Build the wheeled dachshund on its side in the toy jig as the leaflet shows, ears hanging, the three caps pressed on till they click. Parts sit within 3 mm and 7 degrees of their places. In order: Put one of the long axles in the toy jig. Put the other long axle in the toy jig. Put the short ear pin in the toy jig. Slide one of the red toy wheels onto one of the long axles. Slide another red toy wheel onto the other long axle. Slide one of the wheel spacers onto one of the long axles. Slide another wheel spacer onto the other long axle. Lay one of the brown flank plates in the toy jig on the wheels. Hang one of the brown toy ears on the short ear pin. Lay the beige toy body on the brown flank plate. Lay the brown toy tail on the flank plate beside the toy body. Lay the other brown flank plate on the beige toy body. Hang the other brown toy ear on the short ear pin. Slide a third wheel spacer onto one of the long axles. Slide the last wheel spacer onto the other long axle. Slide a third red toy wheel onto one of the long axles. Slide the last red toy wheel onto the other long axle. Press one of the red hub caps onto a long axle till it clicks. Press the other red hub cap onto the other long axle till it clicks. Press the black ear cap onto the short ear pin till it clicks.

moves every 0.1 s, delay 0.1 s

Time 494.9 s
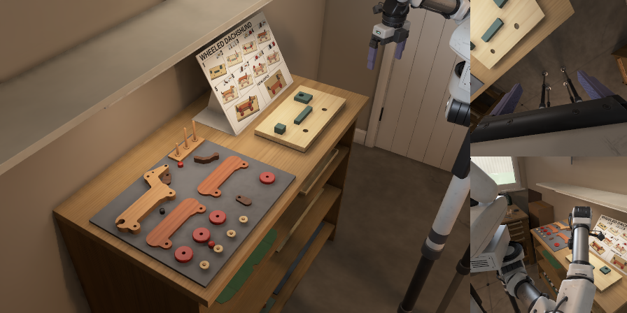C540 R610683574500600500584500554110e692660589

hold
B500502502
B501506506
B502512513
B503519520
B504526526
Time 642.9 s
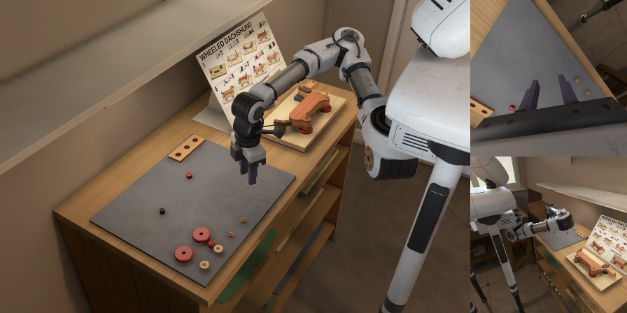C540 R498722479501600501551500414038e562653541

R469505437499481501500
R469505437500481500500
R469505438500481500500
R470505439499481501500
R472505442499484501500
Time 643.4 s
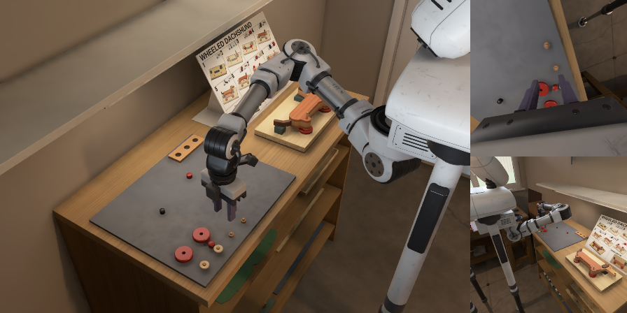C540 R484725450501600501575500433038e534654528

R475504446500488501500
R479506454500493500500
R483510465
R488514478
R495516490
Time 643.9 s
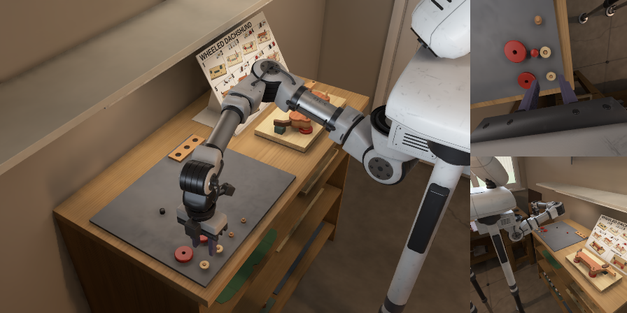C540 R472729426501600500584500445038e512659506

R499514497
R501510500
R501505500
hold
hold
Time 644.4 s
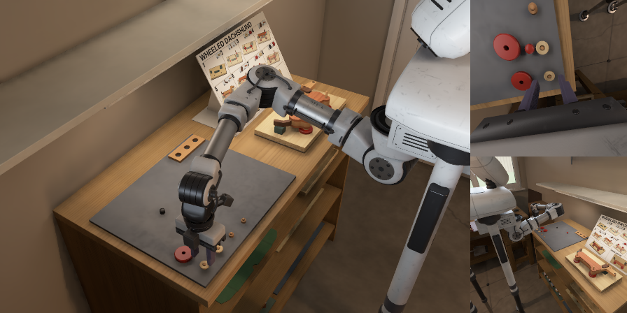C540 R472734425500600500584500445038e511661506

hold
R501503500
R501507499
R501509499
R501509499
R501510499
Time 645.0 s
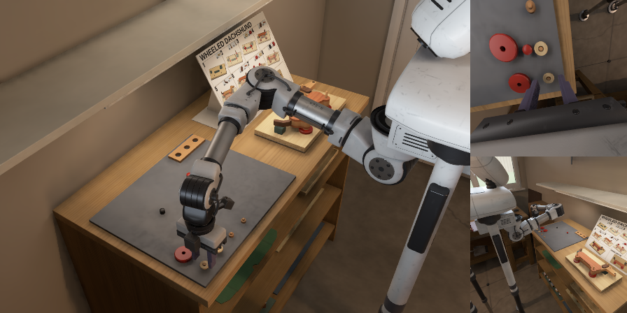C540 R473736425500600500584500445038e511662506

R501510499
R500508500
R500505501
hold
hold
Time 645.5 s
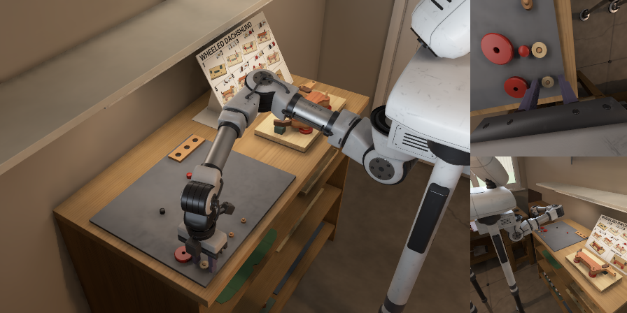C540 R473740425500600500584500445038e510664506

R500500500500500500475
hold
hold
hold
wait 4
R500497500
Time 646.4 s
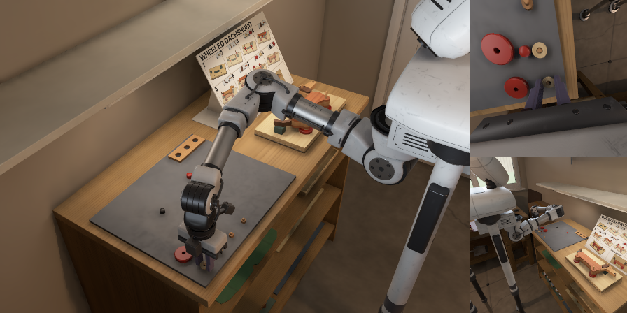C540 R473740425500600500584500445023e510664506

R500494500
R499489499
R500484501
R505479508e508492509
R512477518
